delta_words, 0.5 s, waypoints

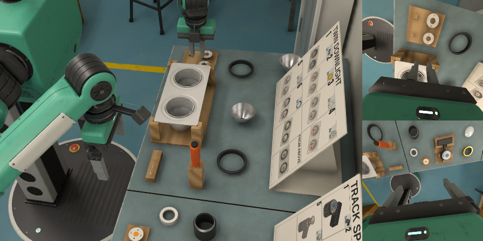R -194 750 599, 0 100 0, -19 0 -98, 110. L -7 950 1147, 0 100 0, 99 0 -16, 21. Base. Camera 1868, -5 74 67, 100 6 0

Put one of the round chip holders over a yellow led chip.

R right 0 tipaway 0 L right 20 down 44 away 58 ccw 3 B500500500
